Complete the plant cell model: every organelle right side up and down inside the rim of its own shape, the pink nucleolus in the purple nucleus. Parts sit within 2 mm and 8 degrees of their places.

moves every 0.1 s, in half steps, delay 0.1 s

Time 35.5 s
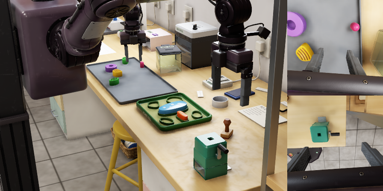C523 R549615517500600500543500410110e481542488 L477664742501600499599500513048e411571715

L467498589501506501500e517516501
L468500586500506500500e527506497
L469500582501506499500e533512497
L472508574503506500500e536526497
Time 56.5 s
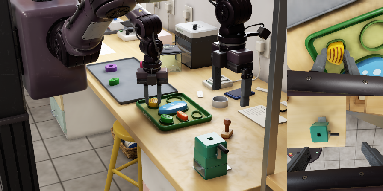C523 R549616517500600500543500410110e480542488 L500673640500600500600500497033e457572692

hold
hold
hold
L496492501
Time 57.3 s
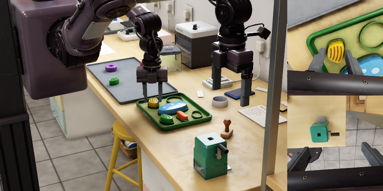C523 R549616517500600500543500410110e480542488 L500670640500600500600500497042e456570692

L497484500
hold
hold
hold
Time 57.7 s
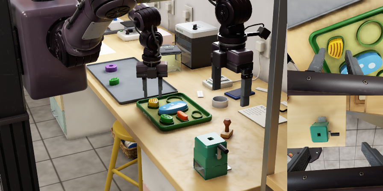C523 R549616517500600500543500410110e481542488 L500667640500600500600500497042e456569692

L493496507500502500506
L487492515500504500500
L480488526500506500500
L474486537500510500500
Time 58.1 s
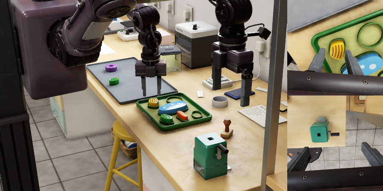C523 R549616517500600500543500410110e480542488 L497665644500600500600500493048e453568695

L465490551500516500500e457486533
L457494560500522500500e446486538
L451496568500526500500e436492542
L448500574500528500500e429498543
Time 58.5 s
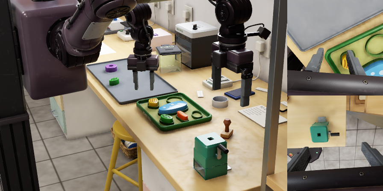C523 R549616517500600500543500410110e480542488 L487664658500600500597500476048e440565704

L447500575500528500500e426502540
L448500574499528501500e423502535
L450498575500530500500e419504530
L447498575500530500500e420510524
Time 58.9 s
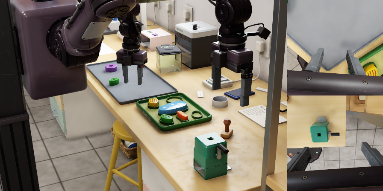C523 R549616517500600500543500410110e481542488 L478664673500600500590500457048e422566712

L447498575500528500500e420514519
L448500577500528500500e419518514
L448500577500530500500e422524509
L450502575501528501500e423526508
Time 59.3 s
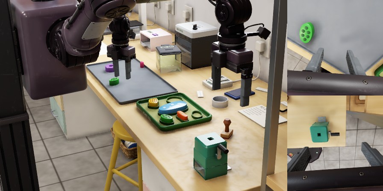C523 R549615517500600500543500410110e481542488 L466664690500600499579499438048e402570716

L456512567501524501500e436526504
L463526552500520500500e455530501
L479536530501512499500e482530501
L491540511e500522503
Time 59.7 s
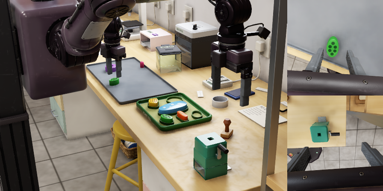C523 R549615517500600500543500410110e481542488 L459671701500600499569500427048e391577716

L497530503e510514502
L499518499500500500500e507508502
Le508504500
L499500499
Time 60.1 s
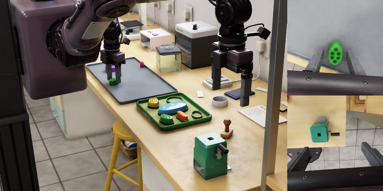C523 R549615517500600500543500410110e481542488 L459674701500600499568500427048e392579716

hold
L497500500500500500470
hold
hold
hold
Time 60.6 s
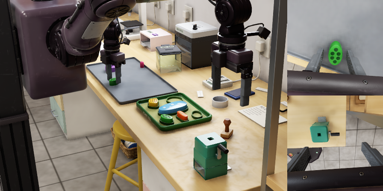C523 R549615517500600500543500410110e481542488 L459674702500600499568500427038e392579716

hold
hold
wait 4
L500498497
hold
